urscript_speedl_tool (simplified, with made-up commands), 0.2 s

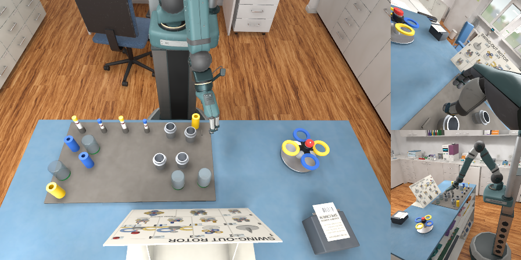R 87 713 524, 4 100 0, 25 -1 -97, 51, tips 15 14 124, 21 80 125, 4 80 125. Base. Camera 862, 3 83 56, 100 -4 0

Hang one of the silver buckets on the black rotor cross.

speedl(in_tool([-0.189, -0.081, 0.070, 0.02, -0.09, 0.25]), a=5)
rq_move(118)
set_thumb([0.000, 0.000, 0.000])
set_index([0.000, 0.000, 0.000])
set_middle([0.000, 0.000, 0.000])
set_base([0.000, 0.000, 0.00])
